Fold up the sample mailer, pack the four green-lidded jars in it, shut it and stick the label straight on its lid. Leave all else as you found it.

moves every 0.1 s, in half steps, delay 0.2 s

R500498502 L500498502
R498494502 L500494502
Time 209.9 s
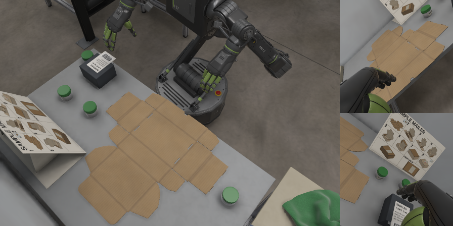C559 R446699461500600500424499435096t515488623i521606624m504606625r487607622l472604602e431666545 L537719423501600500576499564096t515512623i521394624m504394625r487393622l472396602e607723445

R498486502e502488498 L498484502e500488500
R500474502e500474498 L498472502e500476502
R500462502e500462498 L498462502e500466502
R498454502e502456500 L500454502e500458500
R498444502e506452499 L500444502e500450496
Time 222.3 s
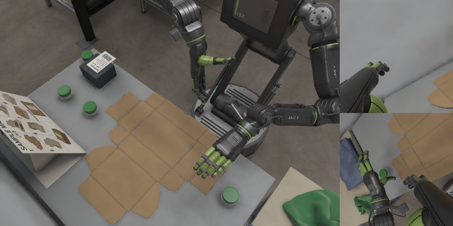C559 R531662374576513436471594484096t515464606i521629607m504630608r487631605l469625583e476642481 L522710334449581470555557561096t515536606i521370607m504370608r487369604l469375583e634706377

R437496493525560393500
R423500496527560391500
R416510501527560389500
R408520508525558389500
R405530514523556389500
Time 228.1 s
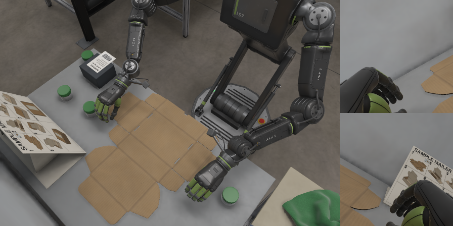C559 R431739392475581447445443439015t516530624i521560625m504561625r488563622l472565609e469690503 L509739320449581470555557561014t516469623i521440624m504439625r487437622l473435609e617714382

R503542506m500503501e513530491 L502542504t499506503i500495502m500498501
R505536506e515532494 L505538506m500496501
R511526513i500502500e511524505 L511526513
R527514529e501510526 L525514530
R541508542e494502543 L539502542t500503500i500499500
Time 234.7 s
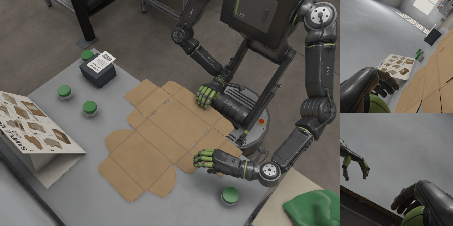C559 R532756414451534420476406475021t515529624i521564625m504565625r488564622l472567610e509735508 L522735342433574506563562454056t515489624i521417625m504417625r487417622l472415609e622705376

Rt500504500i500495500m500495500r500494500l500494500
Rt499504500i500495500m500495500r500494500l500494500
Rt499504500i500494500m500495500r500499499l500494500
Rt500504500i500494500m500495500l500494500
R500498502t500505500i500494500m500499500
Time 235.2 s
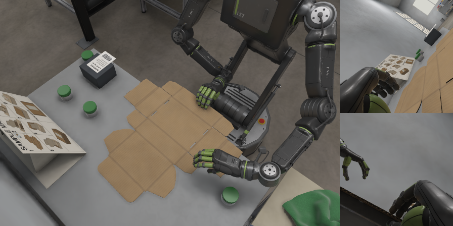C559 R532756414451534420476406475008t515535624i521557626m504558625r487557622l472557610e509735508 L522735342433574506563562454056t515489624i521417625m504417625r487417622l472415609e622705376

Rt500505500i500499500m500501500r500501500
Rt500503499i500496499m500498499l500496500
Rt501511495i499492496m500495498r500499500
Rt502518492i499486494m500493497r500498499
Rt503521491i499485494m500493497l501498499
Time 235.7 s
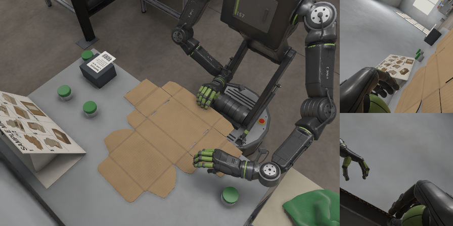C559 R532756414451533420476406475002t515538624i521554626m504556625r487558621l472551610e509735508 L522735342433574506563562454056t515489624i521417625m504417625r487417622l472415609e622705376

Ri499487494r500498499
hold
hold
R499508510493496507500 L493514509
R498518516483492514500 L486532516
R498530516480494516500 L484540518
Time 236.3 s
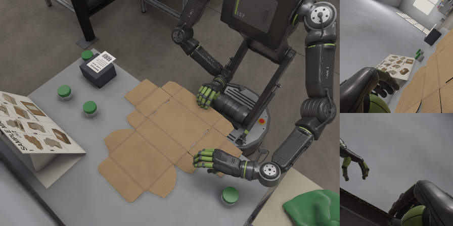C559 R532755414451532419478405476000t515539623i521553625m503555625r487556620l472551609e509735508 L522735342433574506563562454056t515489624i521417625m504417625r487417622l472415609e621705376

R501536512482498516500 L484536516
R503526508489500511500 L480522518
R502510504 L476506523
L475498527e496502500
L476498525t500494500i500505500m500505500r500505500l500504500
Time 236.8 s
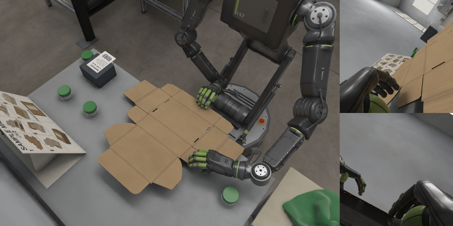C559 R532761417450513414492401490000t515539623i521553625m503556625r487556620l472551609e514737505 L517744346432573506563562454056t515489624i521417625m504417625r487417622l472415609e616709379

R500496502504500496500 L487496513
R500492502507498493500 L495496507500498498500t500489500i500510500m500510500r500510500l500509500
R500490504507498491500 Lt500498500i500501500m500501500r500506500
R500488502507500491500e484494504 L500496500500498500500t500494499i500503499m500500499
R500488502507500493500 L500494500t501488498i500504499m500500499
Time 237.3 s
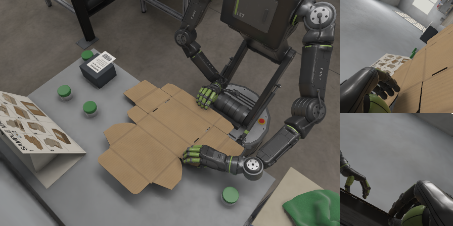C559 R532760417451517414489401487000t515539623i520553625m503556625r487556620l472551609e512736506 L513744350433574506564561454041t515481624i521425625m504425625r487424622l472422610e616709379

R500488502507500493500 Lt501487497i500506499
R500488504507500491500 L500494502498498500500t501486497i500506499m500503500
R500490504507500493500 L500494502t501489497i500505499
R500492502504500496500 L500494502500498500500t501487497i500509499m500508499r500504500l500504500
Lt501489497i500508499m500508499r500507500l500507500
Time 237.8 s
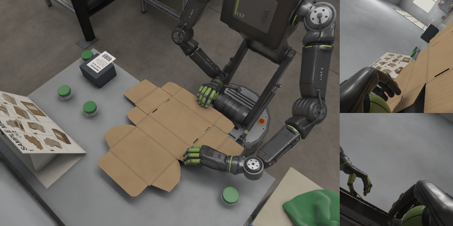C559 R532758417452525416483403481000t515539623i520553625m503555625r487556620l472550609e509735508 L513743350433574504565561455024t516468621i521431624m504426624r487426622l472424610e617709379

Lt501491498i500507499m500507499r500507500l500507500
Lt501493498i500505499m500506499r500507500l500506500
Lt501493498i499506499r500505500l501505500
Li499506499m500504500r500504500l501504500
Lt501493498i499507499r500503500l500504500
